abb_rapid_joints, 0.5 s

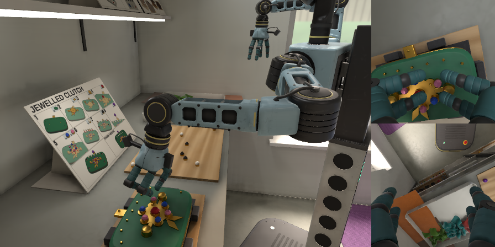R joints -1 140 24 115 -37 84 123, 365 -248 327, 0 0 -100, 0 100 0, 112, tips 19 -66 131, 19 66 131, -19 66 131, -19 -66 131. L joints 99 126 -101 105 -102 77 -98, 243 642 82, 14 16 -98, 21 -97 -13, 18, tips 19 17 109, 19 -17 109, -19 -17 109, -19 17 109. Torso joints 631. Base. Camera -167 1001 476, 58 -73 -36, -78 -62 0
T_ROB_R: MoveAbsJ [-1.2,140.3,23.7,114.7,-36.5,84.0,123.4], vmax, fine, tool0;
T_ROB_R: g_MoveTo 111.7;
T_ROB_R: Set_thumb [18.6,-65.8,131.2];
T_ROB_R: Set_index [18.6,65.7,131.2];
T_ROB_R: Set_middle [-18.6,65.7,131.2];
T_ROB_R: Set_ring [-18.6,-65.7,131.2];
T_ROB_L: MoveAbsJ [99.0,125.7,-100.9,104.9,-102.0,77.1,-97.6], vmax, fine, tool0;
T_ROB_L: g_MoveTo 18.0;
T_ROB_L: Set_thumb [18.6,16.9,109.3];
T_ROB_L: Set_index [18.6,-17.3,109.1];
T_ROB_L: Set_middle [-18.6,-16.8,109.2];
T_ROB_L: Set_ring [-18.6,16.7,109.3];
Set_torso [630.5];
Set_base [0.0,0.0,0.0];

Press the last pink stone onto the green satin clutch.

T_ROB_R: MoveAbsJ [-1.2,140.2,23.7,114.7,-36.6,83.9,123.4], vmax, fine, tool0;
T_ROB_L: MoveAbsJ [99.3,122.6,-103.1,109.9,-116.1,83.0,-46.2], vmax, fine, tool0;
T_ROB_L: g_MoveTo 17.6;
T_ROB_L: Set_thumb [18.6,16.0,109.0];
T_ROB_L: Set_index [18.6,-17.4,109.0];
T_ROB_L: Set_middle [-18.6,-17.1,109.3];
T_ROB_L: Set_ring [-18.6,16.4,109.5];
Set_torso [631.4];
Set_base [-0.1,0.1,0.0];
